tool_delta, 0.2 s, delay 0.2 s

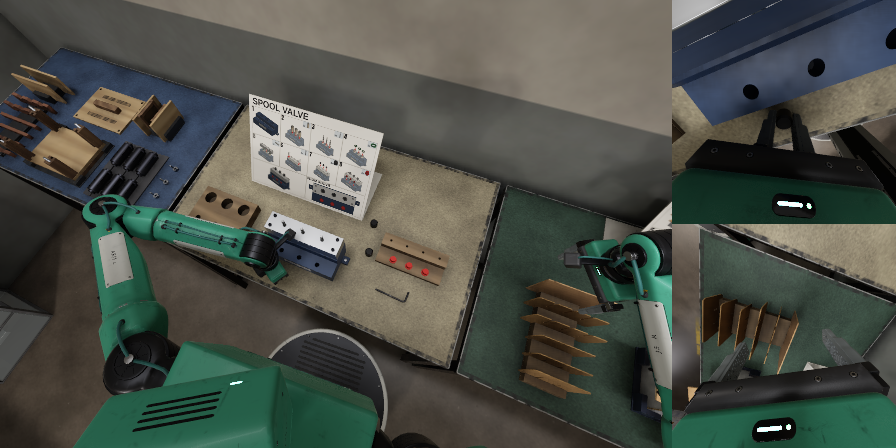R 475 709 151, 0 100 0, -8 0 100, 110. L -241 925 244, 0 100 0, 59 0 -81, 23. Base. Camera 942, -6 92 39, 100 7 0

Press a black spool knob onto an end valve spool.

R500500500500500500501 L500500480500500500477 B500500500
